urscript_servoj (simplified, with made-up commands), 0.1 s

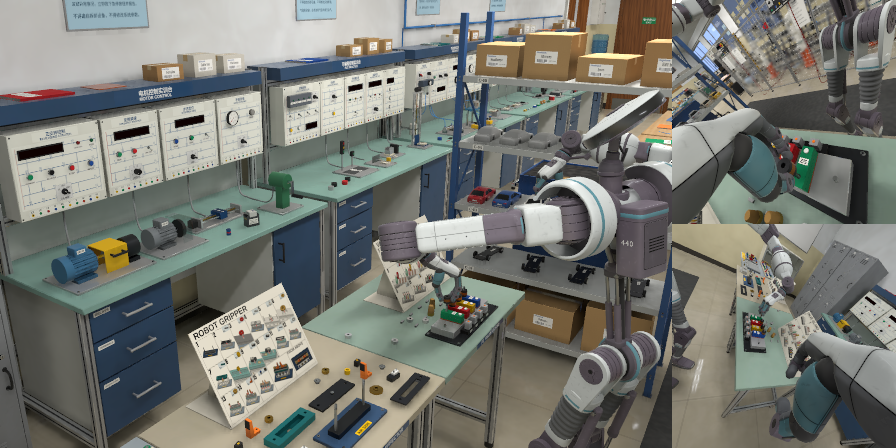R joints 108 74 -96 97 125 -72 -62, 597 -401 384, 0 0 -100, 17 99 0, 22, tips 24 29 133, 25 88 135, 9 54 92. L joints 86 61 -102 108 117 -56 -81, 493 211 125, -1 -4 -100, 36 93 -4, 17, tips 21 -37 153, 34 -76 155, 9 -72 154. Torso joints 558. Base. Camera -1105 1653 1169, 81 -49 -34, -52 -86 0
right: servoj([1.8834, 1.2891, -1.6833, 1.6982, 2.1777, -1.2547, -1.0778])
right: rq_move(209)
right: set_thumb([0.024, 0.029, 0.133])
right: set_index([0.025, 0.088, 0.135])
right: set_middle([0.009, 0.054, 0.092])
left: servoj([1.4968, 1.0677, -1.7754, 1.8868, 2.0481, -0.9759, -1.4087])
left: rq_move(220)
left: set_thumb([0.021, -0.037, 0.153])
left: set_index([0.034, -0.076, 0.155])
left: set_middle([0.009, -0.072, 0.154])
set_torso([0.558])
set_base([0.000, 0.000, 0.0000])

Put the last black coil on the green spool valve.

right: rq_move(208)
right: set_thumb([0.025, 0.029, 0.133])
left: servoj([1.4869, 1.0639, -1.7760, 1.8799, 2.0435, -0.9697, -1.4144])
left: rq_move(252)
left: set_thumb([0.024, -0.050, 0.150])
left: set_index([0.032, -0.067, 0.152])
left: set_middle([0.009, -0.069, 0.153])
set_base([0.000, 0.000, 0.0002])
